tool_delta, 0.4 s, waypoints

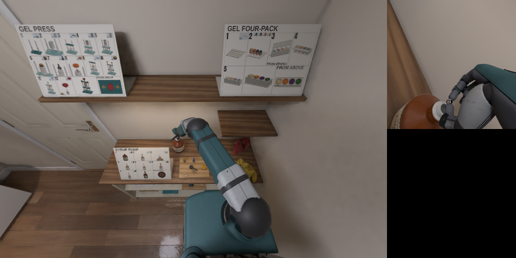R -146 916 651, 1 100 2, -47 -1 88, 2, tips 18 34 107, 19 57 108, 7 44 67. Base. Camera 1912, 0 78 63, 100 0 0

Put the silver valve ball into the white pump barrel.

R494503502501502504498t500501499i501498499m500500500
